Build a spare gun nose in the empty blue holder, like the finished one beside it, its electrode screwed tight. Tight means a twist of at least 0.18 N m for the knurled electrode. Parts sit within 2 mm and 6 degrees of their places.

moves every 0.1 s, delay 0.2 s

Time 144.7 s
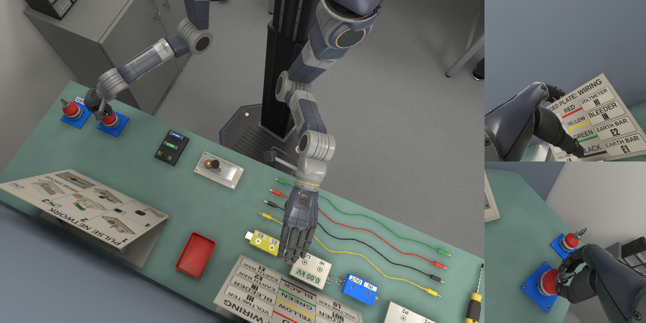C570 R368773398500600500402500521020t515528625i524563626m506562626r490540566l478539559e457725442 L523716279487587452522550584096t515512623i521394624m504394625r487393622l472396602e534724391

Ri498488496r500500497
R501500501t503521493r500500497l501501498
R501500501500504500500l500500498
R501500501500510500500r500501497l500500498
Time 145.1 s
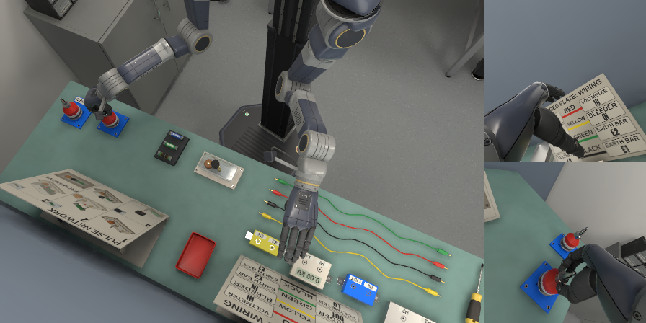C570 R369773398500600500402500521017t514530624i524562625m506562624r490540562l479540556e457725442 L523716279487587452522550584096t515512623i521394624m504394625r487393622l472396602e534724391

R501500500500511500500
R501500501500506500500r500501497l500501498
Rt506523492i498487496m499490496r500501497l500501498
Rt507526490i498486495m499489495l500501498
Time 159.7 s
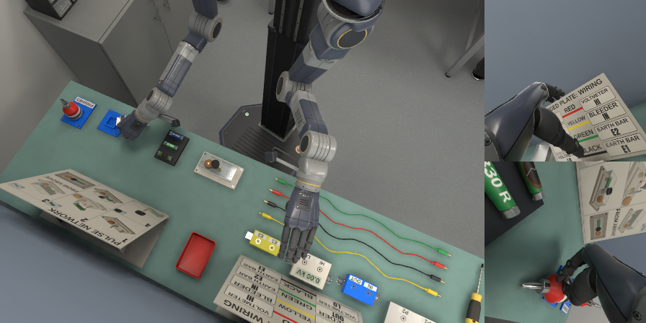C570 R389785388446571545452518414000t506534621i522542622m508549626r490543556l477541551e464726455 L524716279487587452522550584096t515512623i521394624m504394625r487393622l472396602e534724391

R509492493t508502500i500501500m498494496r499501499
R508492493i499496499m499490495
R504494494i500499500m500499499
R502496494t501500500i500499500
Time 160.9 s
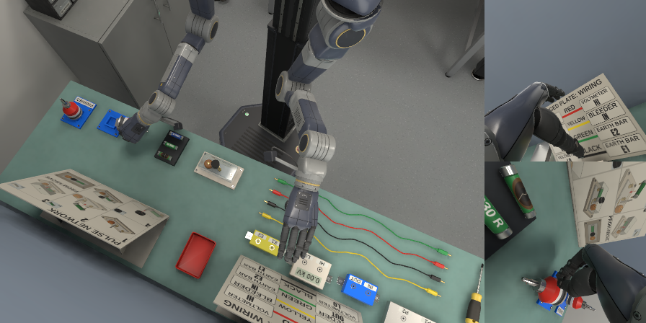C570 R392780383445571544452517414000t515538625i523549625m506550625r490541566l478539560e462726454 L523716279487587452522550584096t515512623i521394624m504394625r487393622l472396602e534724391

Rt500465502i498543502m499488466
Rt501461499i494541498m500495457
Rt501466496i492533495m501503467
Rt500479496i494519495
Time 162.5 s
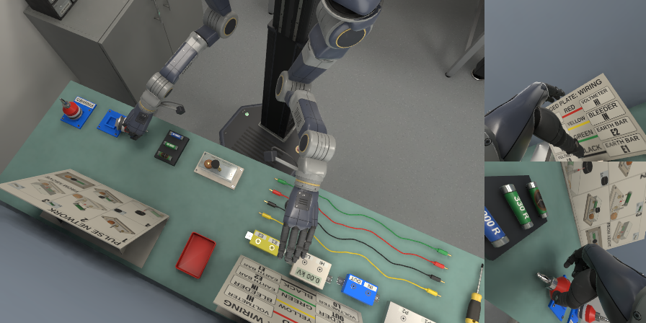C570 R396784388450584521470507405029t515517624i515578626m506544575r490541566l478539560e479726459 L523716279487587452522550584096t515512623i521394624m504394625r487393622l472396602e534724391

R505504509494493495500t500499500i500497500
R503502506496496497500t500504499i500493499m500500499r500500499
Rt500503500i500499500m500501500r499500500l501500500
hold
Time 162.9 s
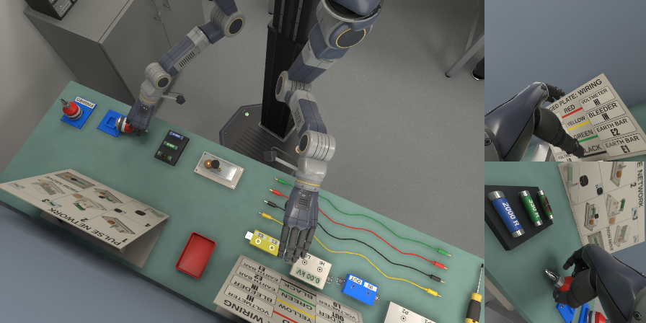C570 R398786390454588510479500402025t515518624i515573626m506543574r490541566l478539559e483725459 L523716279487587452522550584096t515512623i521394624m504394625r487393622l472396602e534724391

R501500500m500500501r500500501
R501501500
R501506500499499500500
R500511500
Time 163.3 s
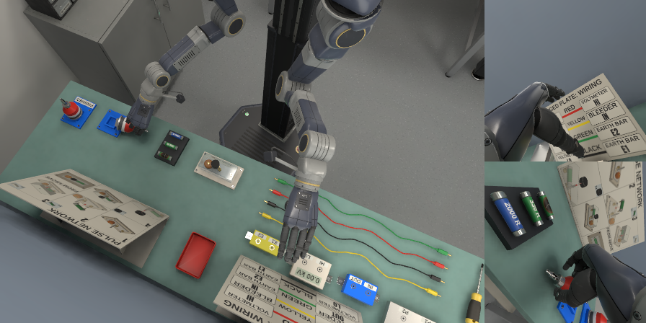C570 R398786390454588510479500402024t515520625i516574626m506544574r490540566l479539559e483725459 L523716279487587452522550584096t515512623i521394624m504394625r487393622l472396602e534724391

R500512500
R500510500
R501507500
R501504501
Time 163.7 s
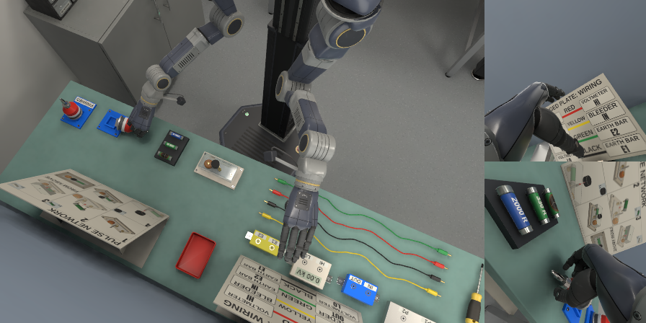C570 R398791390454588509480500402024t515519625i516574626m506543574r490540566l479539559e482725459 L523716279487587452522550584096t515512623i521394624m504394625r487393622l472396602e534724391

hold
R500500501
hold
hold
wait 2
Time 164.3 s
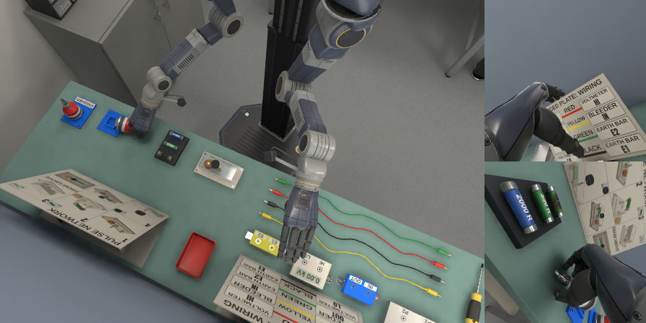C570 R398792390454588509480500402024t515519625i516574626m506543574r490540566l479539559e482725459 L523716279487587452522550584096t515512623i521394624m504394625r487393622l472396602e534724391

R501499500
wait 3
R500500501t500506500i500494500
R499501501
Ri500494500
Rt500505500i500494500
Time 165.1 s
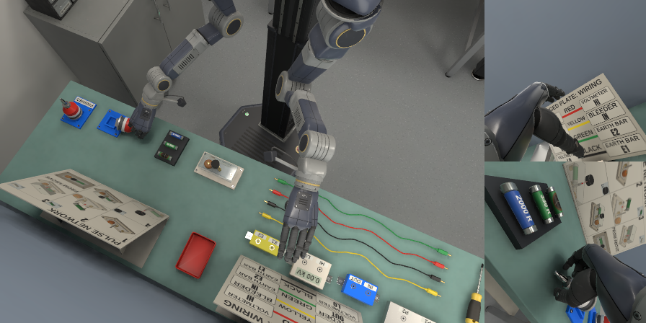C570 R398792390454588509480500402023t515520625i516573626m506543574r490540566l479539559e482725459 L523716279487587452522550584096t515512623i521394624m504394625r487393622l472396602e534724391

Rt500504500i500494500
Rt500505500i500493500
Rt500505500i500493500
Rt500505500i501493500
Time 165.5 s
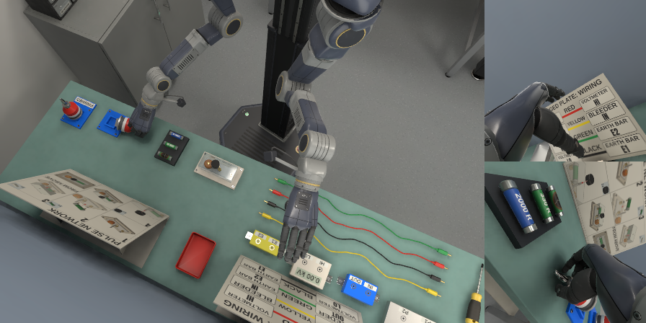C570 R398792390454588509480500402011t515528625i516565626m506543574r490540566l479539559e481725459 L523716279487587452522550584096t515512623i521394624m504394625r487393622l472396602e534724391

Rt500505500i501492500
Rt500505500i501492499
Rt500505500i501491499
Rt500502499i501494498
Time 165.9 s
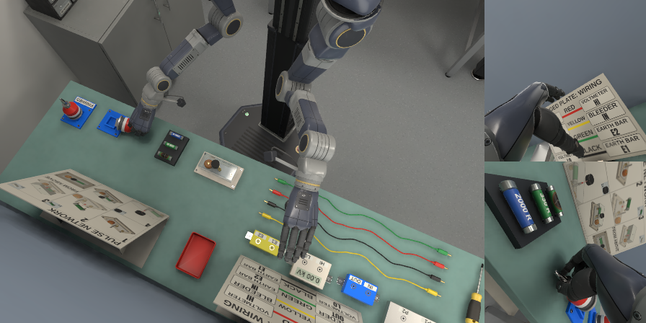C570 R398792389454588509480499402002t515533625i516558627m506543574r490540566l479539559e481725459 L523716279487587452522550584096t515512623i521394624m504394625r487393622l472396602e534724391

Rt500507498i501490497m500500499r500500499l500500499
R500498501500500499500t500508497m500500497r500500497l500500497
R500495501500500498500t500507498i501493498
R499491501500500498500m500500497r500500497
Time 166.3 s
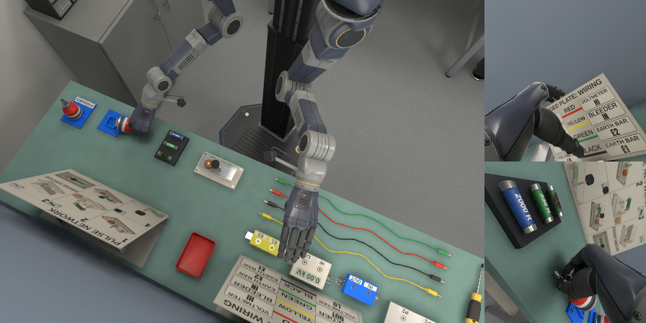C570 R398792390454588509480500402000t515534625i516555626m506543574r490540566l479539559e481725459 L523716279487587452522550584096t515512623i521394624m504394625r487393622l472396602e534724391

R498488501500500498500m500500497r500500497l500501498
R498487501499500497500t501507498m500500497
R498486501499500496500
R497485501499500496500m500500498r500501498l500500499
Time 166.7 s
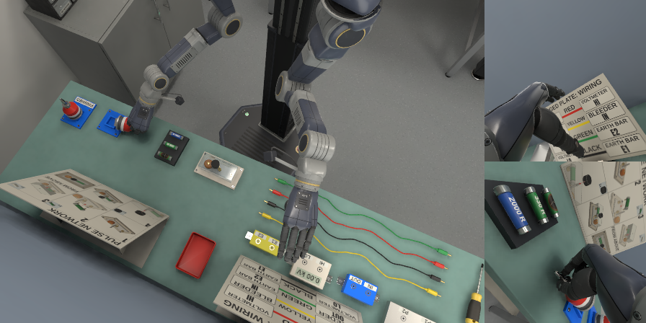C570 R397789390458590509480500402000t515534625i516555626m506544570r490540562l478540556e481725459 L523716279487587452522550584096t515512623i521394624m504394625r487393622l472396602e534724391

R497485501499500496500t500508497i501492497m500501498
R497485502499500496500t500509497i501491497m500501498r500501498l500500498
R496485502499500496500t501511497i502490497m500500497r500501498l501501498
R495485502499500496500i502489496m500500497r500501498l501501498
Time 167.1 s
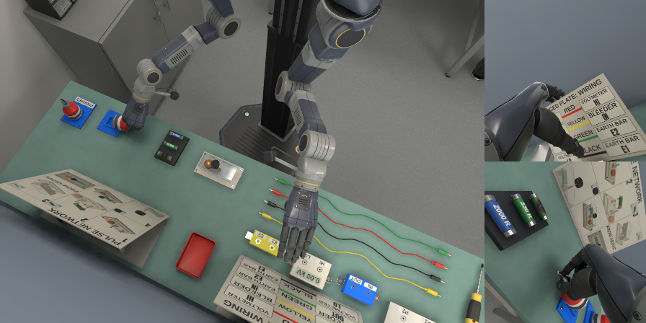C570 R396784390463592508480500402000t516534625i516555626m506544568r490541560l478540554e479726458 L523716279487587452522550584096t515512623i521394624m504394625r487393622l472396602e534724391

R495486502499500496500t501513496i502488496r500501498l500501498
R494487502499500496500i502487495m500501498
R492487502500500496500r499501498
R491488503500500496500
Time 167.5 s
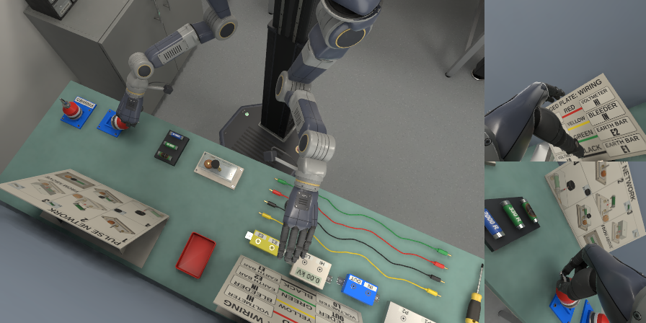C570 R394778390468595506480500402000t515534625i516554626m506544564r490542558l479541552e477726457 L523716279487587452522550584096t515512623i521394624m504394625r487393622l472396602e534724391

R491488503499500496500i501492497
R490489504499500495500
R489489504499501495500t499501501i499503501m500498511r501497510l501497508
R489491504499500496500t500499500i500501500
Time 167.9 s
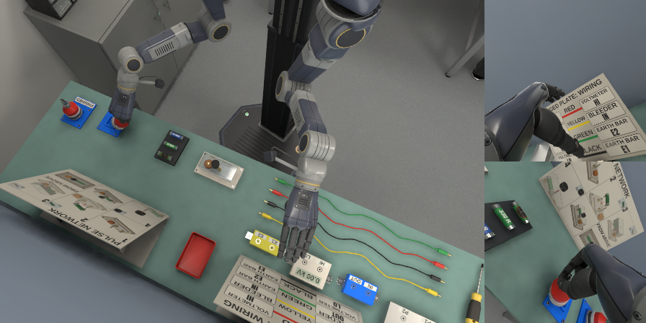C570 R390772391475597505480500402000t516539623i517549625m506545563r489543556l478542551e470727455 L523716279487587452522550584096t515512623i521394624m504394625r487393622l472396602e534724391

R490492504499500496500t500504499i501495498m500499507r500499507l501499506
R489492504499500496500t501509497i502489496m500501498r500501498l500501498
R487492504499500496500i502489496m500500497r500500497l501500497
R487493504499500496500m500500497r500500497l501500497
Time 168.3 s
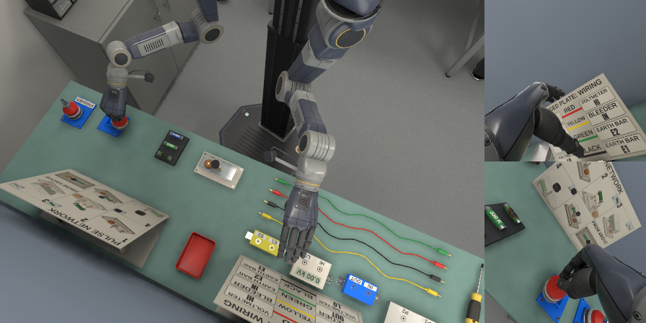C570 R386769393482598504480500402000t515539623i517550625m506543573r490540565l479539559e463726453 L523716279487587452522550584096t515512623i521394624m504394625r487393622l472396602e534724391

R487493503499500496500m500500497r500500497l501501498
R488494503499500496500m500500497l500501498
R487495504499500496500m500500497r500500497l500500498
R487496505499500496500t501506498i501494498m500500497r500501497l500500498
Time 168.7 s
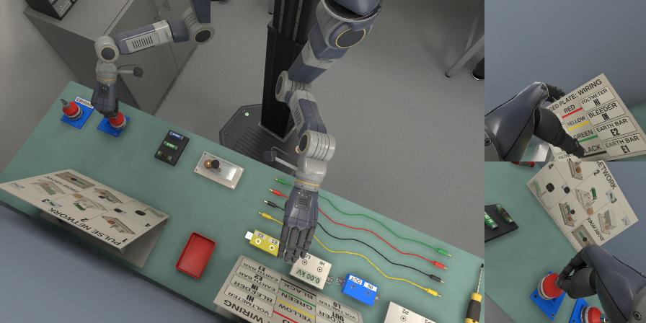C570 R380766394488599503480500402000t515539624i518549625m506544568r490541561l479540555e456725452 L523716279487587452522550584096t515512623i521394624m504394625r487393622l472396602e534724391

R487496505499500496500t500503499i500497499l500501498e480495501
R486497504499500496500m500501499r499502499l500501500
R486498505499500496500t500505499i500495499
R487499505499500496500t501506498i501494498
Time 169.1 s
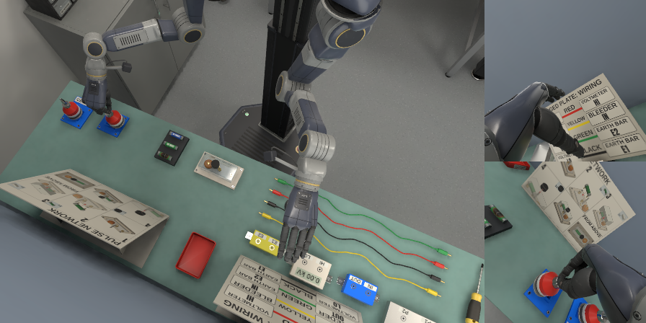C570 R374764396494600501480500402000t515538624i517549625m506544565r490541558l479541552e448723452 L523716279487587452522550584096t515512623i521394624m504394625r487393622l472396602e534724392

R488499505499500496500t501508498i501493497m500500499l500500499
R493499504t501511497i501491497m500500499r500500499
R499499502500500499500t501513497i501491497m500501498r500501498l500501499
R502500501i501493497l500501499
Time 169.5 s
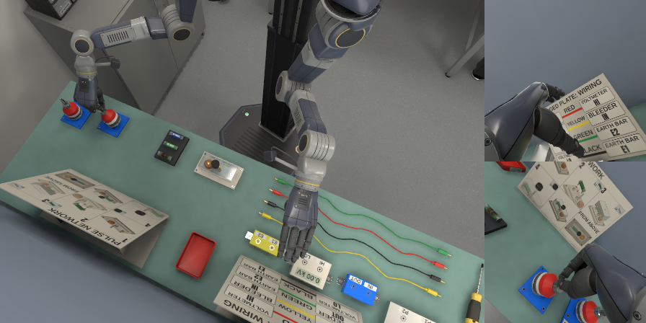C570 R368764397500600500480500402000t515537624i517547624m506544564r490542558l478541552e441721451 L523716279487587452522550584096t515512623i521394624m504394625r487393622l472396602e534724392

Rt502510497i501495498m501500500r500500499
Rt501506498i500498499m500499503r500499502l501499502
Ri500499500m500499505r500498505l501498504
Rt501508498i500498499m500499506r500498505l501498505
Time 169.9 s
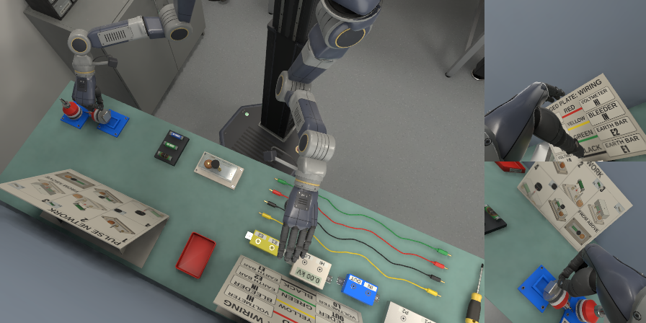C570 R368764398501600500480500402000t514538625i517548624m507545563r490543556l478542551e441721451 L523716280487587452522550584096t515512623i521394624m504394625r487393622l472396602e534724392

Rt502509498i501496499
Rt502510498i501494498m500500501r500500501l500500501
Rt501506499i500498500m500500501
Rt502509497i501494498
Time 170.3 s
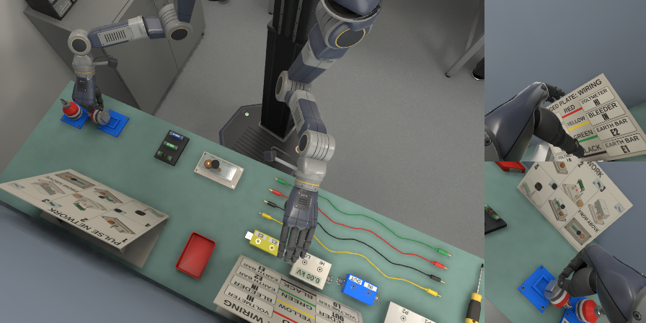C570 R368764398501600500480500402000t514539625i517549625m507544570r490541562l479540556e441721451 L523716279487587452522550584096t515512623i521394624m504394625r487393622l472396602e534724392

Rt501506498i500496499
Rr500500501l501500501
Rt501507498i501495498
hold
Rt501504499i500499500
Rt501502500i499502501m500500502r500499502l500499501
Rt501503499m500500503l500499502
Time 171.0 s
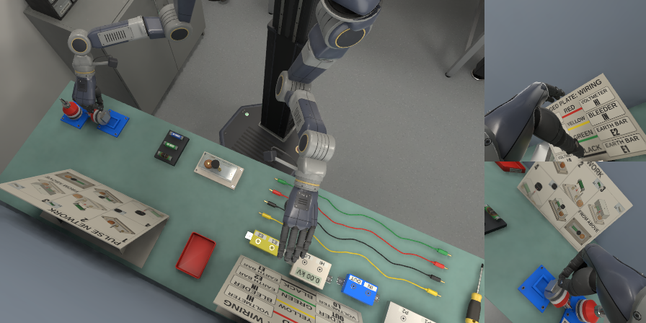C570 R368764398501600500480500402000t514539625i517549625m507544570r490541562l479540557e441721451 L523716279487587452522550584096t515512623i521394624m504394625r487393622l472396602e534724392

Rt502513496i502490496m500500501r500500501l500500501
Rt502514495i502487495m500500497r500500497l501501498
Ri502490497r500500498l501500498
Rt502506498i501498499m500499502r500500498l501500498
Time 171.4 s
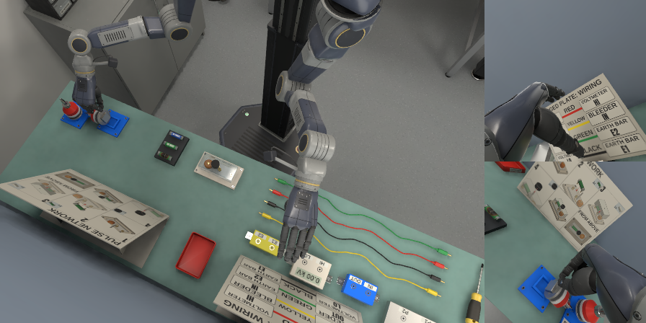C570 R368764398501600500480500402000t514541625i517551625m507544572r490540564l479539558e441721451 L523716279487587452522550584096t515512623i521394624m504394625r487393622l472396602e534724392

Rt501486503i500517503m499499520
Rt499463502i501540502m498524547r500500502l500500501
Rt501452500i503549499m499550551
Rt502466498i505536497m501560533r500499503l500500502
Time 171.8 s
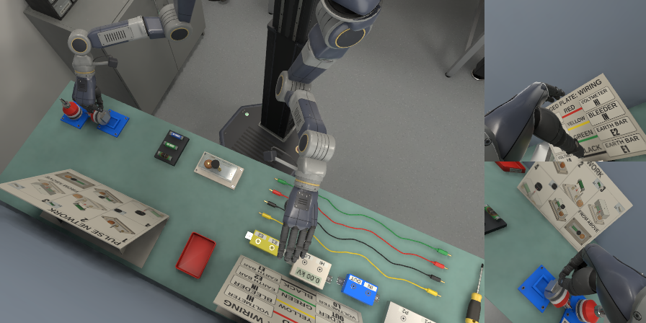C570 R368764398501600500480500402000t515536626i517559627m506541582r490540562l479539556e441721451 L523716279487587452522550584096t515512623i521394624m504394625r487393622l472396602e534724392

Rt501477496i506518496m502537510r500500502l500500502
Rt500489497i504507498m501520499r500500502
Rm500508499l500500502
hold
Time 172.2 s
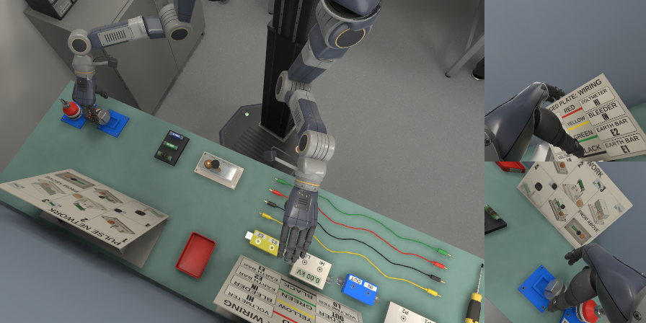C570 R368764398501600500480500402093t515492624i522601626m506599626r490540565l479539558e441721451 L523716279487587452522550584096t515512623i521394624m504394625r487393622l472396602e534724392

R500500501500501500500t500509501i500491501m500489500
R498501502500503500500i500488501
R495504503501505501500i500489500m500489500
R492508503501505501500t500506500i500497499
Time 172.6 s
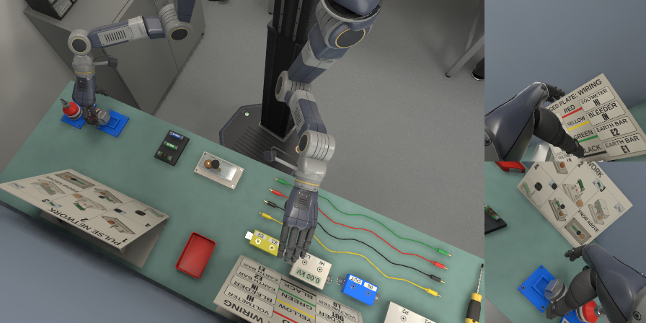C570 R368765398501600500479500402091t515493624i523600626m506599625r490540566l479539560e441721451 L523716279487587452522550584096t515512623i521394624m504394625r487393622l472396602e534724392

R490510503500505500500
R488510504500505500500t500508501i500498501m500496500r500500499l500500498
R489510504501505501500t500501500i500499500m501500500r500500501l500499500
R491511504501505501500m500501500r500500501l501500500
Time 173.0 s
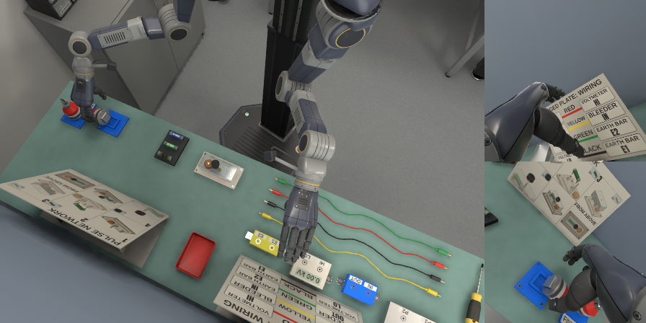C570 R364769399501600501471501404077t515501624i523593625m506592625r490540566l479539560e440720451 L523716279487587452522550584096t515512623i521394624m504394625r487393622l472396602e534724392

R493510503500504500500m500502500r500500501l500500501
R495508502500504500500
R498505502500503501500
hold
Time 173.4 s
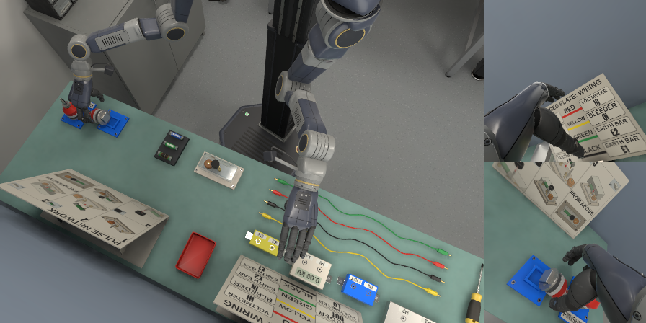C570 R360773400501600501465502406076t515501624i523592625m506592625r490540567l479539560e438720450 L523716280487587452522550584096t515512623i521394624m504394625r487393622l472396602e534724392

hold
hold
hold
hold
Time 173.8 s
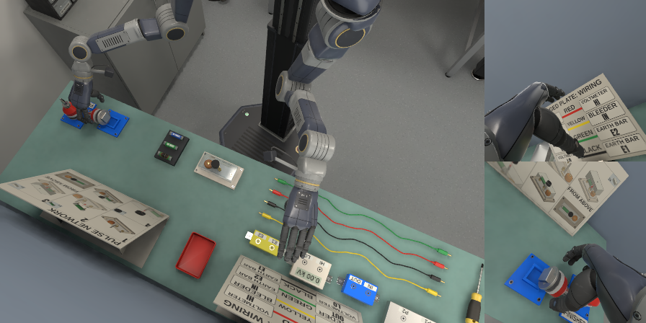C570 R359774401500600502463501407076t515501624i523592625m506592625r490540567l478539560e439720450 L523716280487587452522550584096t515512623i521394624m504394625r487393622l472396602e534724392

hold
R501499500
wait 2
R502509499
R502520499
R502524499
R501521500500500500500
R501518501
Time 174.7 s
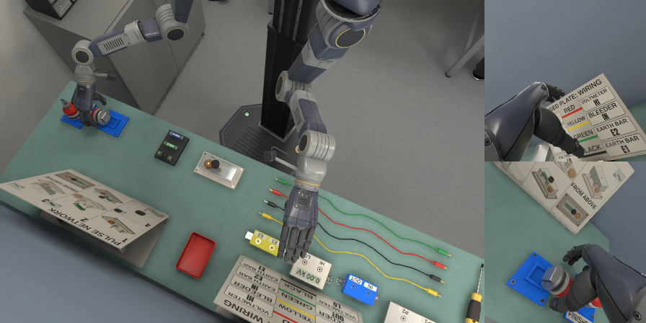C570 R360780400500600502463502407076t515501624i523592625m506592625r490540567l478539560e438720450 L523716280487587452522550584096t515512623i521394624m504394625r487393622l472396602e534724392

R501514501
R502509500
R502505500
hold
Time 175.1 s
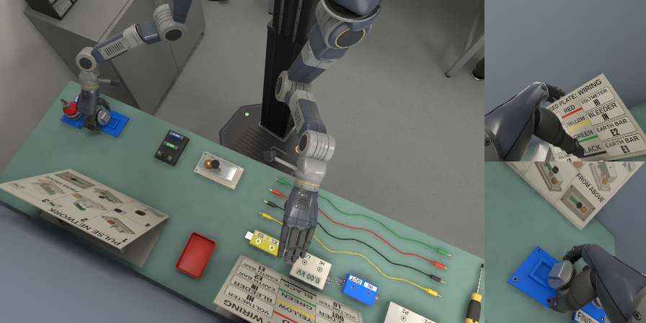C570 R360788400501600502463502407076t515501624i523592625m506592625r490540567l478539560e437719449 L523716280487587452522550584096t515512623i521394624m504394625r487393622l472396602e534724392

R501501501
hold
hold
hold
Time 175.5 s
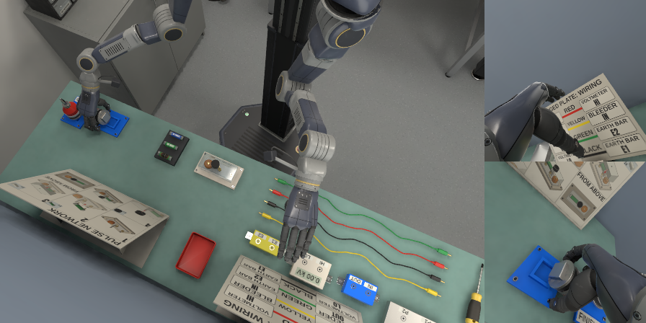C570 R359788400500600502463501407076t515501624i523592625m506592625r490540566l478539560e437719449 L523716280487587452522550584096t515512623i521394624m504394625r487393622l472396602e534724392

R503501501t500509500i500490500m500492500
R503502502t500513500i500487500m500488500
Rt500512500i500487500m500488500
Rt500511500i500488500m500488500
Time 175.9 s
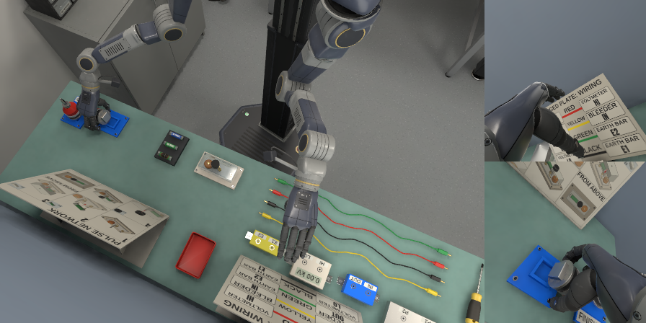C570 R359789400500600502463501407062t515508624i523584625m506586625r490540566l478539559e437719449 L523716280487587452522550584096t515512623i521394624m504394625r487393622l472396602e534724392

Rt500510500i500495500m500490500
Rt499510500i500496500m500495500
Rt499501499l501500500
Rt498511498i500494499m500497498r500500499l501500499
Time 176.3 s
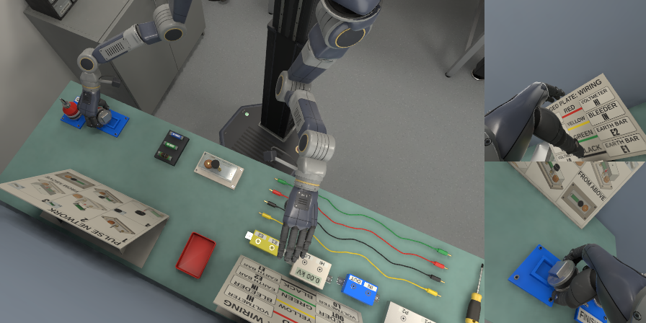C570 R360789400500600502463502407047t518512625i523575625m506573625r490540566l478539559e437719449 L523716280487587452522550584096t515512623i521394624m504394625r487393622l472396602e534724392

Rt499520496i499490498m500492497r500500497l501501497
R502500500t499527495i499488498m500490497
Rr500500497l501501498
Rr500500497l501501498
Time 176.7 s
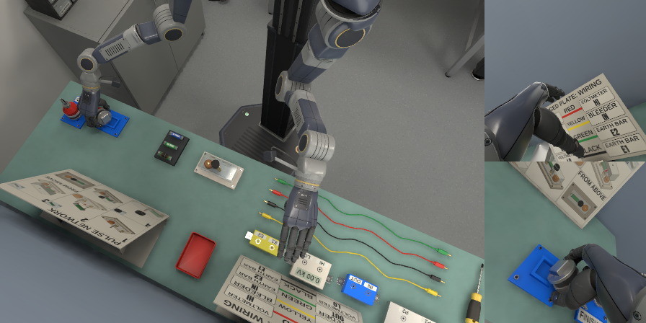C570 R360789400500600502463502407045t517512624i523571624m506572624r490541563l478540557e437719449 L523716280487587452522550584096t515512623i521394624m504394625r487393622l472396602e534724392

Rl501501498
Ri499490498m499490497r500500497l500501498
Rl500501498
Rr499500497l500501498
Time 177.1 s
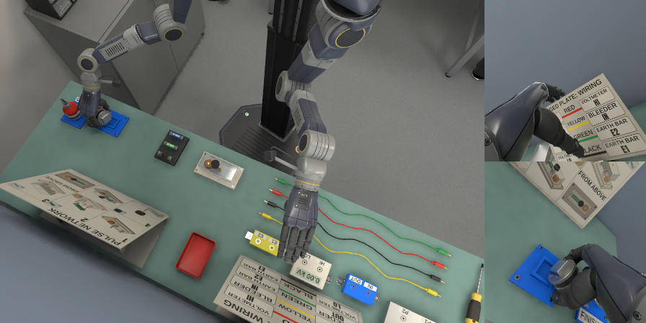C570 R360789400501600502463502407044t515513624i523572625m506573625r491541560l477541555e437719449 L523716280487587452522550584096t515512623i521394624m504394625r487393622l472396602e534724392

R500497500t502526495l501501498
R500496500r500501498
R500493500m500489497r500501498l501500498
R501490501i499489498
R501489501
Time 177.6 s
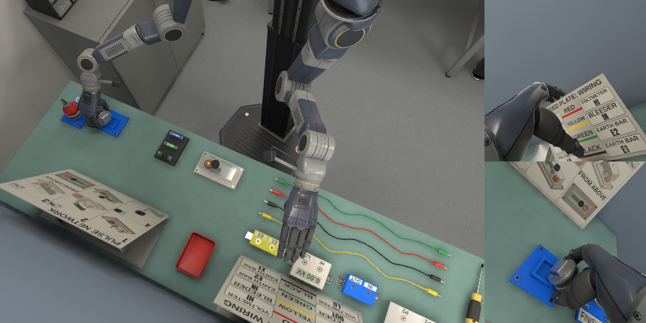C570 R360789400501600502463502407044t515514624i523572625m506573625r490541557l477542552e437719449 L523716279488587452522550584096t515512623i521394624m504394625r487393622l472396602e534724392

R501490500r499501499
R501492500t502526495
Rr499502499
hold
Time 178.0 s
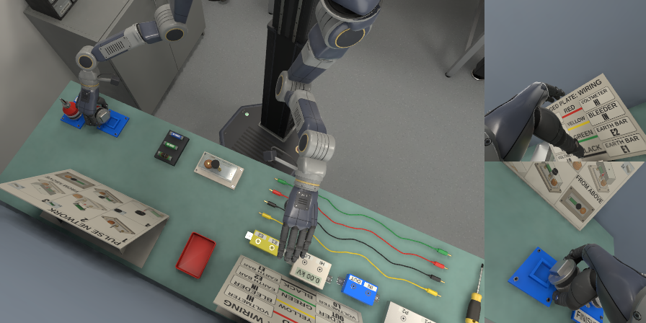C570 R360785400500600501463502407043t515514624i523572625m506573625r490542556l477542551e438720450 L523716280487587452522550584096t515512623i521394624m504394625r487393622l472396602e534724392

hold
R501497500
R505495498
R509493496
R515491493500502500500
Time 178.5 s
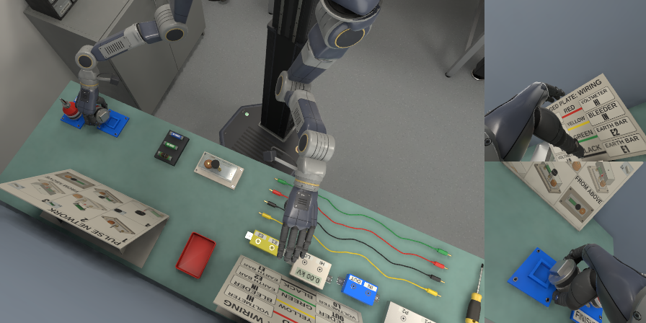C570 R360785400500600501463502407043t515514624i523572625m506572625r490542556l477542551e439720450 L523716280487587452522550584096t515512623i521394624m504394625r487393622l472396602e534724392

R520491490500505501500
R519493490501510502500
R514494492501516502500
R512495493501518502500
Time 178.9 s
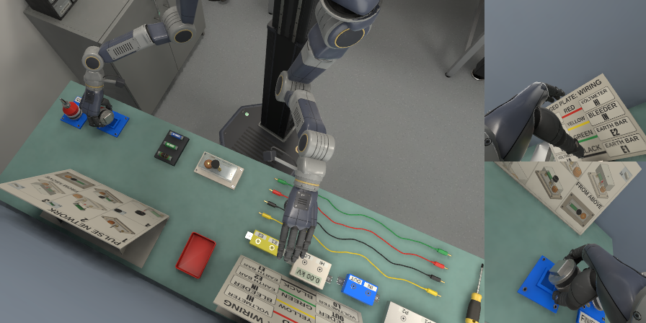C570 R367782396499600502456502410043t515514624i523572625m506572625r490543556l477542551e447723450 L523716280487587452522550584096t515512623i521394624m504394625r487393622l472396602e534724392

R512496493501518502500
R513496493501519502500
R513496493501519502500
R513497493501518502500
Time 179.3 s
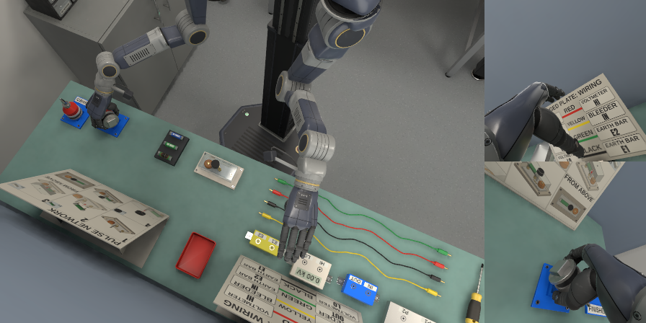C570 R372781393498600504432502426043t515514624i523572625m506572625r490543556l476542551e456725451 L523716279487587452522550584096t515512623i521394624m504394625r487393622l472396602e534724392

R513497492502518502500
R513497492502519502500
R514498492502519501500
R513499492502519501500
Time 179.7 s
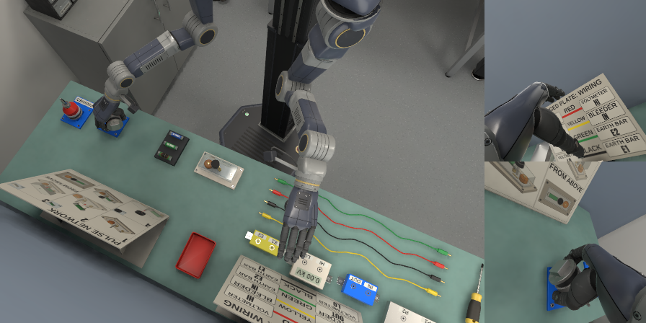C570 R377781390496600508415501448043t515514624i523572625m506572625r490543556l476542551e461726451 L523716279487587452522550584096t515512623i521394624m504394625r487393622l472396602e534724392

R513499492502519501500
R512499493502519501500
R512499493502518501500
R512500493502518501500
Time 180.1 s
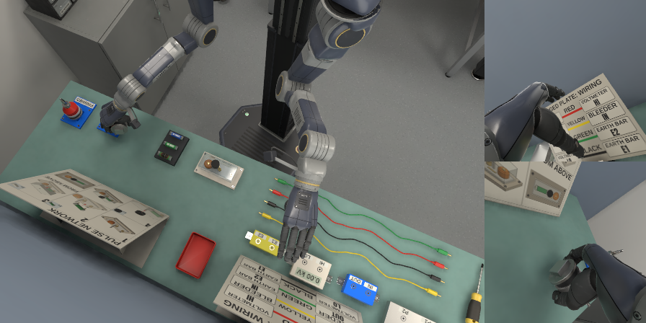C570 R383781387498599511403501474043t515514624i523572625m506573625r490543556l476542551e460726449 L523716279487587452522550584096t515512623i521394624m504394625r487393622l472396602e534724392

R512500493502519501500
R511501494502519500500
R510501494502518500500t501526495
R509502494502518500500
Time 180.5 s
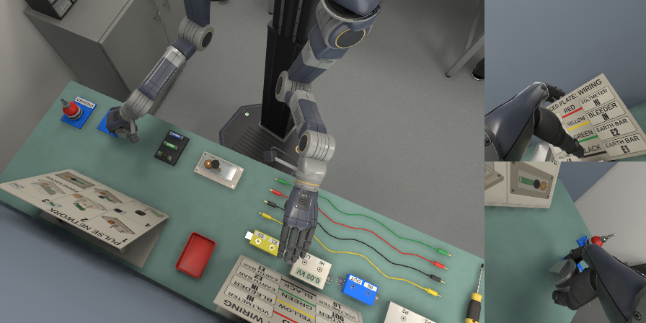C570 R388782383500599515400500502043t516514624i523572625m506573625r490543556l476542551e456725443 L523716279487587452522550584096t515512623i521394624m504394625r487393622l472396602e534724392

R509503494502518500500
R508503495502519499500
R508503496502518499500
R508506496502514499500m500488496
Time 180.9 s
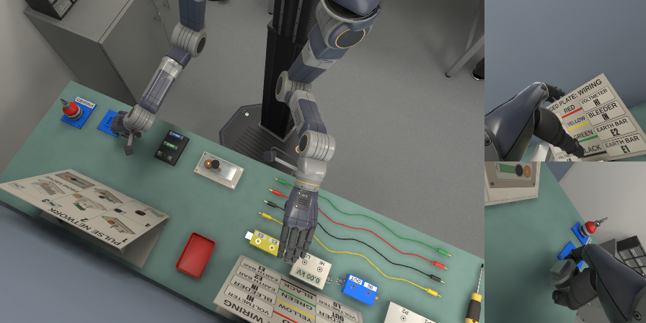C570 R391784381505598517404500529043t516514624i523572625m506573625r490543556l476542551e451722434 L523716279487587452522550584096t515512623i521394624m504394625r487393622l472396602e534724392

R509509496502510499500i499488498
R507511497
R504511499500502500500
R502508500
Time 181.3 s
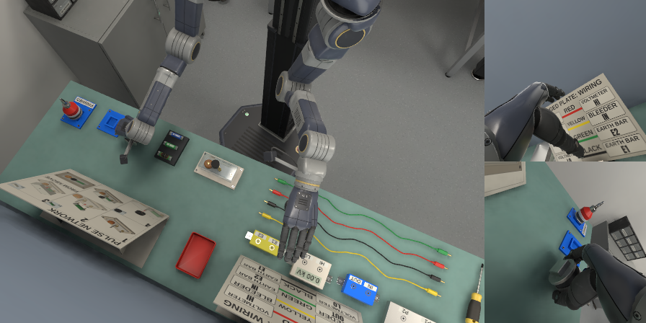C570 R395789379509598519410500544043t516514624i524572625m506573625r490543556l476542551e449719427 L523716279487587452522550584096t515512623i521394624m504394625r487393622l472396602e534724392

R501504500
R501502501t501526495
R500501501
hold
